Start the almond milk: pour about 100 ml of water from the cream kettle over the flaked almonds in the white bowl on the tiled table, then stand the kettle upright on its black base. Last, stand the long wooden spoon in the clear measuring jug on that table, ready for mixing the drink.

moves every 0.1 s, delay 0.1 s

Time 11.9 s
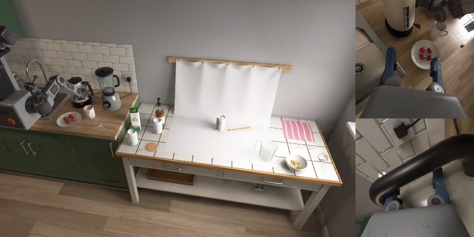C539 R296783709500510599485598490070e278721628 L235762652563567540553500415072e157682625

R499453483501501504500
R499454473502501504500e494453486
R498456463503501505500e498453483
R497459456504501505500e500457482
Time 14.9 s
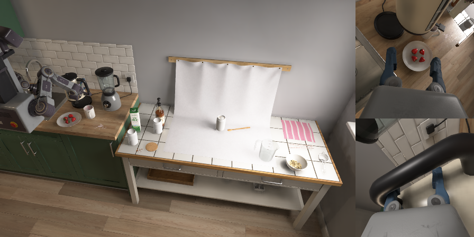C539 R307755672505505600482598496069e274700611 L246762645564567537550500414072e168682621

B498495498
B498497498
hold
B499499499
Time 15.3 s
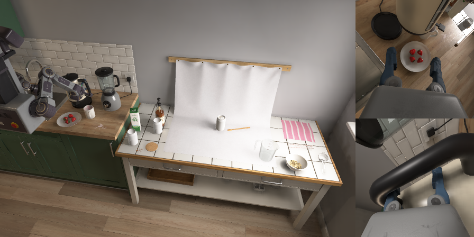C539 R309755670505505600482598496069e276700610 L249762643564567537550500413072e171682620

B499498500
B499497499
B498495498
B497494496
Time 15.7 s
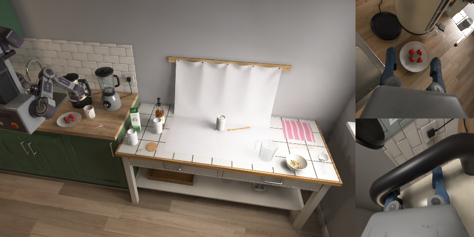C539 R310755669506505600482598497069e277699609 L250762643564567537549500413072e171682619

B496493496
B496492496
B496491496
B495490495
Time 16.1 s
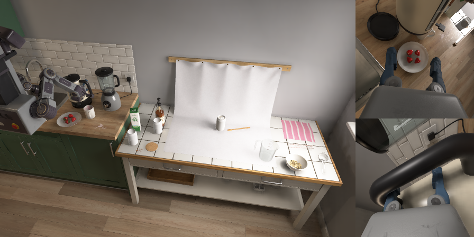C539 R314755666507505600481598497069e281700606 L253762640565567536548500412072e176682618

B495490495
B495491495
B495491495
B495492495
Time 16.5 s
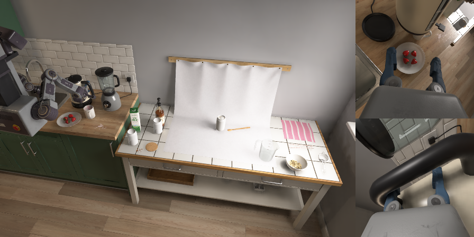C539 R319755662508505600481598497069e285700602 L258762637565567535547500412072e180682616

B496492496
B497493496
B498494497
B498496498
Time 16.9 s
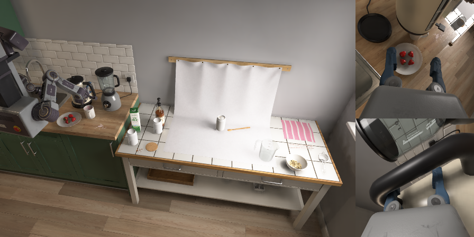C539 R323755659509505599481598497069e288700600 L262762635566567534546500411072e183682614

B498497499
hold
hold
B499498499
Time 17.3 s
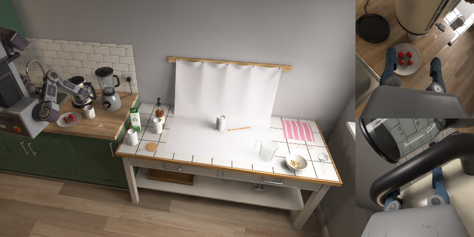C539 R325755658510505599481598497069e289700599 L263762634566567534546500411072e184682614

B498497498
B498495497
B497494497
B496492496
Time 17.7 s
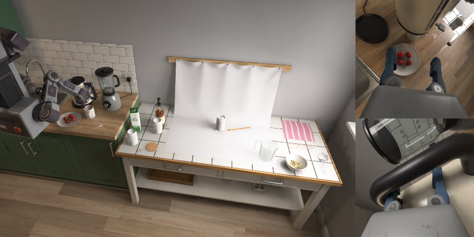C539 R326755656510505599481598497069e291700597 L265762633566567534545500411072e186682613

B496492496
B496491495
B495491495
B495490495
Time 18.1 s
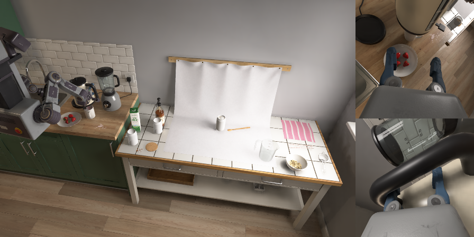C539 R331755653512505599481598498069e295700594 L269762630566567533544500410072e190682611

B495491495
B496491495
B496491495
B496492496
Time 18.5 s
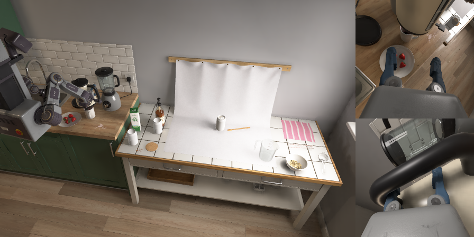C539 R335755648513505599481598498069e298700590 L273762626567567532543500410072e194682609

B496493497
B497495497
B498496498
hold
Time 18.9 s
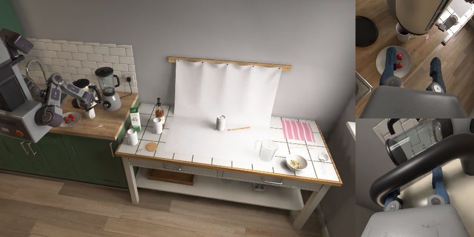C539 R338755646514505599481598498069e300700588 L276762624567567531542500409072e196682607

B499499500
B499499499
B499498498
B499496498
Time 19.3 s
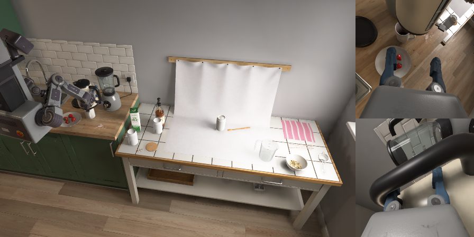C539 R339755645514505599481598498069e301700587 L277762623567567531542500409072e197682607

B498495498
B497493497
B496493496
B495492496
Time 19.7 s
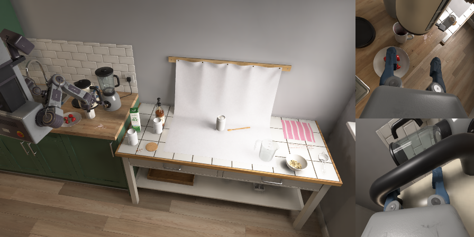C539 R342755642515505599481598498069e304700585 L279762622568567530541500409072e200682605

B495491495
B495490495
B496490495
B495491495
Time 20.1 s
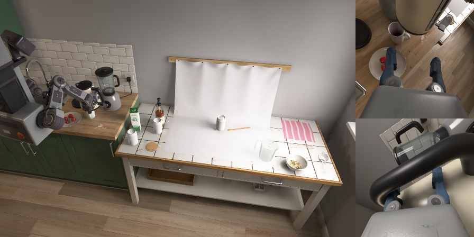C539 R347755638517505599481598499069e308700581 L284762618568567530540500408072e204682603

B495491495
B496492496
B497492496
B497493496
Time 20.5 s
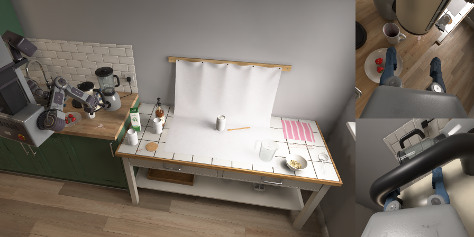C539 R350755634518505598481598499069e310700578 L287762615568567529539500408072e207682601

B497494497
B497496498
hold
hold
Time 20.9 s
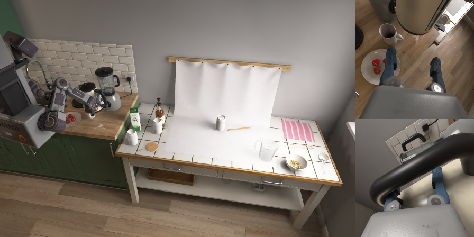C539 R353755631518505598481598499069e313700576 L290762613569567528538500407072e209682600

B500499499
B499498499
B498496498
B497495498
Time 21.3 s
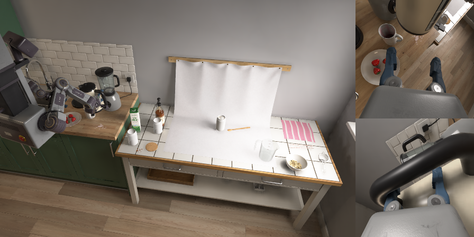C539 R354755631519505598481598499069e313699575 L290762613569567528538500407072e210682600

B497493497
B496492496
B496491495
B496491495
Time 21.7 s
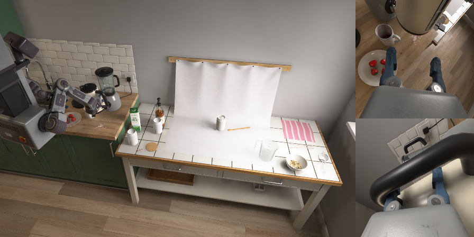C539 R357755628520505598481598499069e316700572 L293762610569567527537500407072e213682597

B495491495
B495491495
B495491495
B496491495
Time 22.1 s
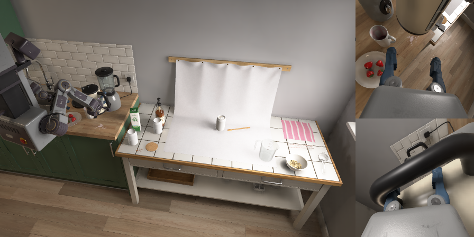C539 R361755623521505598481598499069e320700568 L298762606569567526535500406072e217682595

B496491496
B496492496
B496494497
B497495497
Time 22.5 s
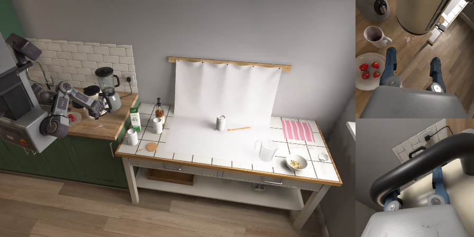C539 R365755619522505597481598500069e322700565 L301762603570567525534500406072e220682593

B498496498
hold
hold
B500499499
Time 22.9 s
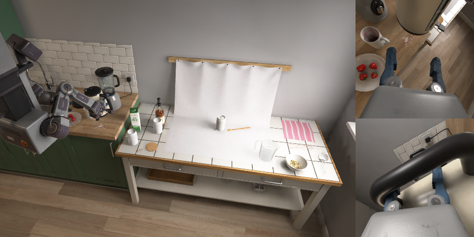C539 R367755617523505597481598500069e324700563 L303762601570567525534500406072e222682592

B499497499
B498496498
B497495497
B496494496
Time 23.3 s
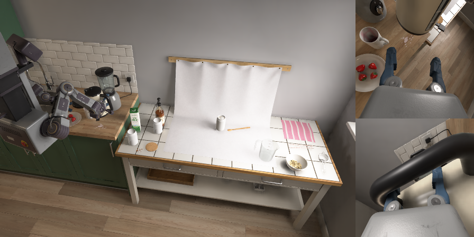C539 R368755616523505597481598500069e325699563 L304762601570567525533500406072e222682591

B496492496
B496491496
B496490495
B495490495
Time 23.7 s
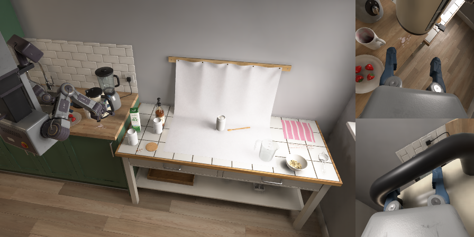C539 R371755613524505597481598500069e327700559 L307762598570567524532500405072e225682589

B495491495
B495491495
B495491495
B496492496
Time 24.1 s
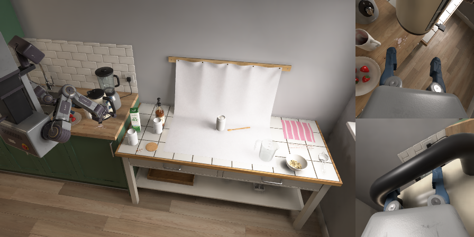C539 R376755607526505597481598500069e331700554 L311762593570567523531500405072e230682586

B496493496
B497494497
B498495498
B499497498
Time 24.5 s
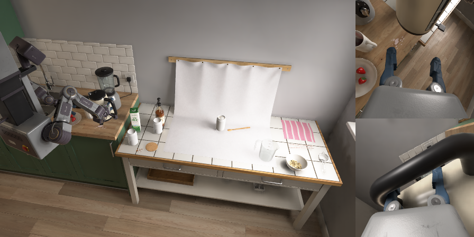C539 R379755603527505596481598500069e334700551 L314762590571567522530500405072e233682584

B499498499
hold
B499498499
B498496498
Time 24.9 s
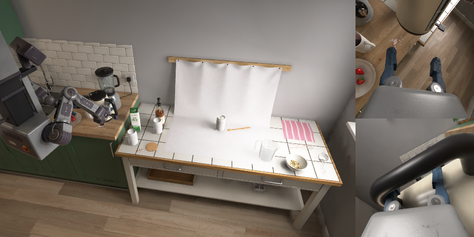C539 R379755603527505596481598501069e334700551 L315762590571567522529500404072e233682584

B497494497
B496492496
B495491495
B495491495
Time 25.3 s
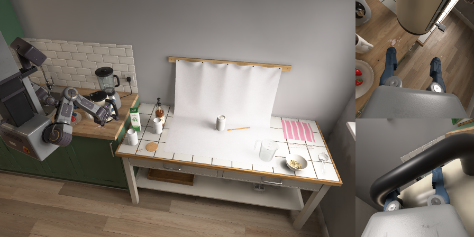C539 R382755599528505596481598501069e337700547 L317762587571567521529500404072e236682581

B496492496
B497493496
B497494497
B498496498
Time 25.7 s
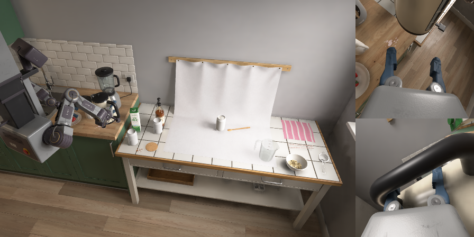C539 R385755596529505596481598501069e339700545 L320762584571567521528500404072e239682580

hold
B500499500
B501498499
B502497499
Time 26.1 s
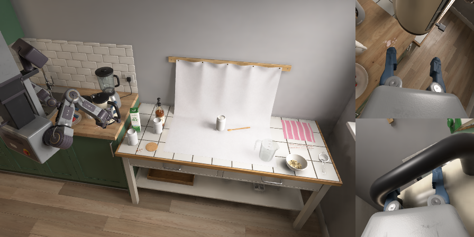C539 R386755594529505596481598501069e340700543 L321762583571567520527500404072e240682579

B504496499
B505494499
B505493498
B505492498
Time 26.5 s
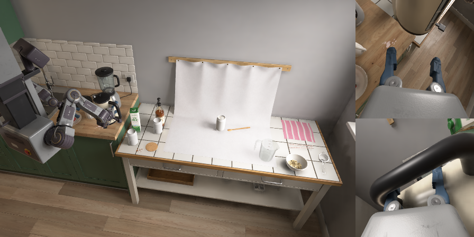C539 R389755595530505595481598501069e343700544 L324762583571567520527500404072e243682580

B506492498
B506492498
B506491497
B506491497
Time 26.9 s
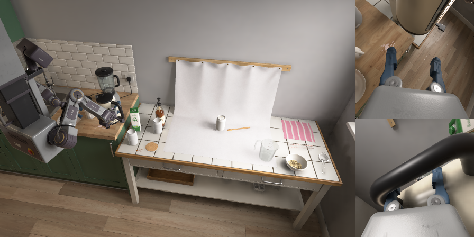C539 R393755595530505595481598501069e346700544 L328762584572567520526500404072e247682580

B506492498
B506493498
B505493498
B505494498
